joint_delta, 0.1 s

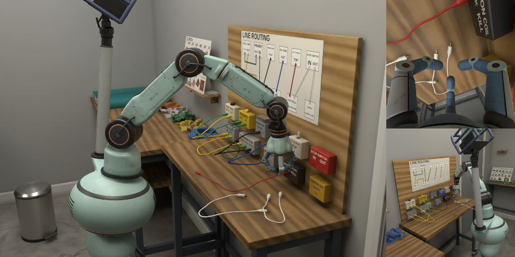R joints 32 33 84 8 52 20, 491 -296 98, 9 0 -100, 55 -83 5, 32, tips 0 -25 133, 21 12 133, -21 12 133. Torso joints 280. Base. Camera -290 -1508 714, 33 90 -29, 94 -35 -2

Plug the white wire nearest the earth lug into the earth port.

R500536444475551367501t500500500i500500500m500500500 B500500500
